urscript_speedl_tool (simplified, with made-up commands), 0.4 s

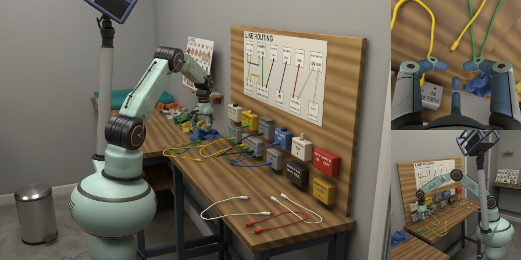R 31 627 2021, 0 100 0, -30 0 95, 32, tips 0 -24 133, 20 12 133, -20 12 133. Base. Camera 714, -1 29 96, 100 2 0

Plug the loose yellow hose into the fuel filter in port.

speedl(in_tool([0.022, -0.012, 0.081, 0.00, 0.00, 0.07]), a=5)
rq_move(198)
set_thumb([0.000, 0.000, 0.000])
set_index([0.000, 0.000, 0.000])
set_middle([0.000, 0.000, 0.000])
set_base([0.000, 0.000, 0.000])
